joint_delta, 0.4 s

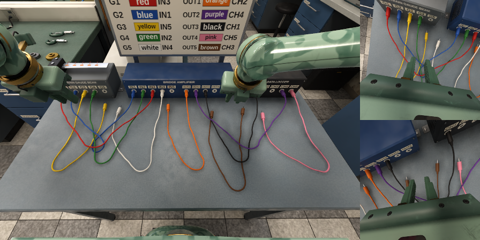R joints 114 38 -115 112 98 -82 110, 522 -178 96, 34 -6 -94, -16 -99 1, 23. L joints 94 72 -80 125 108 -101 84, 465 319 153, 34 0 -94, 0 -100 0, 23. Torso joints 304. Base. Head 0 53. Camera 154 0 470, 60 0 -80, 0 -100 0

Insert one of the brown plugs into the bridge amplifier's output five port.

R490407501489510487600500 L500500500500500501499500 B500500500 E501500
